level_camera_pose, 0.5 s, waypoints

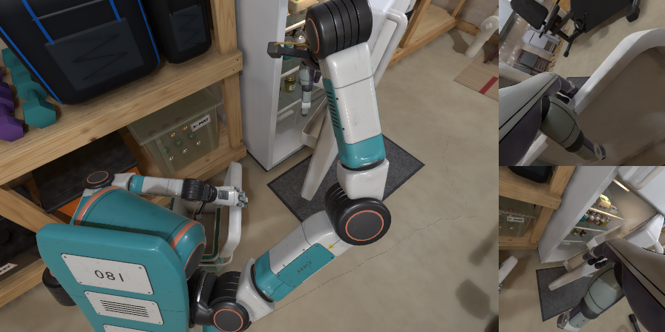R 118 389 462, -1 100 -5, 13 5 99, 93, tips 15 -10 122, 21 103 119, 4 105 123, -13 105 119, -28 101 98. L -84 952 456, 9 97 23, -100 9 1, 93, tips 15 7 123, 21 -102 120, 4 -104 123, -12 -103 120, -28 -100 99. Camera 1458, -1 83 56, 100 2 0
R529597366499600495513505599093t500500500i500500500m500500500r500500500l500500500 L479738364509597523400509501093t500500500i500500500m500500500r500500500l500500500

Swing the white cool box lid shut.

L454734364532590529406534498076t500487499i500499500m500515500r500513500l501508504
